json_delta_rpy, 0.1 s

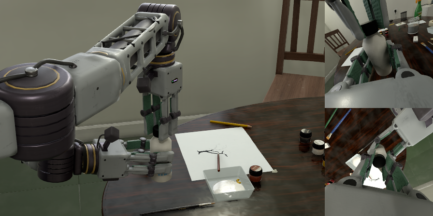R 604 184 194, 0 0 -100, -61 79 0, 30. L 600 183 119, 97 16 -18, 17 -99 0, 46. Camera 448 -745 695, 15 89 -44, 98 -18 -2

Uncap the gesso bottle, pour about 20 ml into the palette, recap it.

{"right": {"position": {"x": -0.1, "y": -1.5, "z": -0.6}, "rotation": {"roll": 0.0, "pitch": 0.0, "yaw": -8.4}, "grip": 0.16}, "left": {"position": {"x": 0.1, "y": -0.1, "z": 0.5}, "rotation": {"roll": 0.3, "pitch": 0.2, "yaw": 1.7}, "grip": 0.32}}
